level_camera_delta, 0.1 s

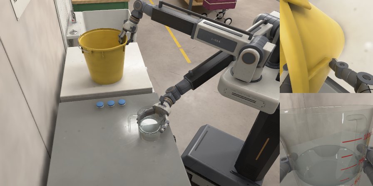R 56 794 717, -52 6 -85, -85 0 52, 102, tips 0 -59 145, 12 61 147, -12 60 147. L -98 670 1270, -43 88 -21, 77 48 42, 0, tips 0 12 145, 12 -5 145, -12 -4 145. Camera 867, 1 64 77, 100 -1 0

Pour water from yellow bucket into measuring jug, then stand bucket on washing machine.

R500500500500500500485t500535499i500470500m500471500 L499501500498500501500t500477489i500524484m500520488
